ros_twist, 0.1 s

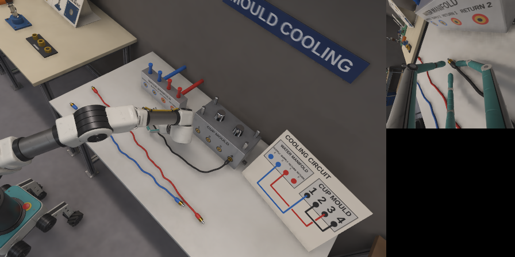R 685 -434 42, 33 74 -59, -24 -54 -81, 32, tips 0 -22 200, 19 11 199, -20 12 199. Base. Camera 62 -832 1030, 57 16 -81, 49 -85 18

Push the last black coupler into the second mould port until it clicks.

twist: {linear: {x: 0.033, y: 0.061, z: -0.046}, angular: {x: 0.00, y: 0.00, z: 0.00}}
gripper: {position: 0.025}
thumb: {thumb_x: 0.000, thumb_y: -0.055, thumb_z: 0.018}
index: {index_x: 0.065, index_y: 0.047, index_z: 0.019}
middle: {middle_x: -0.063, middle_y: 0.026, middle_z: 0.019}
cmd_vel: {linear: {x: 0.000, y: 0.000}, angular: {z: 0.00}}
